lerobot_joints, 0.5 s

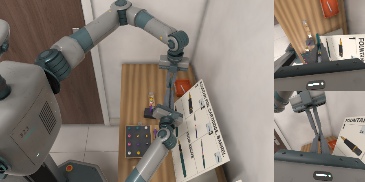R joints 46 -8 -59 77 99 -33 146, 541 394 227, -4 100 0, 91 3 -42, 9. L joints 108 68 -105 109 -84 90 -49, 538 442 231, 0 1 -100, 100 3 0, 11. Torso joints 727. Base. Camera 513 -307 978, -13 66 -74, 98 20 1
{"right_j1.pos": 45.7, "right_j2.pos": -7.9, "right_j3.pos": -59.0, "right_j4.pos": 77.1, "right_j5.pos": 98.6, "right_j6.pos": -32.8, "right_j7.pos": 146.3, "right_grip.pos": 7, "left_j1.pos": 107.8, "left_j2.pos": 68.3, "left_j3.pos": -104.9, "left_j4.pos": 108.5, "left_j5.pos": -83.9, "left_j6.pos": 89.5, "left_j7.pos": -48.7, "left_grip.pos": 9, "t1.pos": 727.0, "forward.pos": 0.0, "left.pos": 0.0, "turn_left.pos": 0.0}

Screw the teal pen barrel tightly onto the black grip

{"right_j1.pos": 43.9, "right_j2.pos": -8.7, "right_j3.pos": -56.5, "right_j4.pos": 77.0, "right_j5.pos": 96.6, "right_j6.pos": -34.5, "right_j7.pos": 110.3, "right_grip.pos": 19, "left_j1.pos": 107.8, "left_j2.pos": 68.4, "left_j3.pos": -104.8, "left_j4.pos": 108.4, "left_j5.pos": -83.5, "left_j6.pos": 89.5, "left_j7.pos": -49.2, "left_grip.pos": 0, "t1.pos": 726.3, "forward.pos": -0.1, "left.pos": 0.0, "turn_left.pos": 0.0}
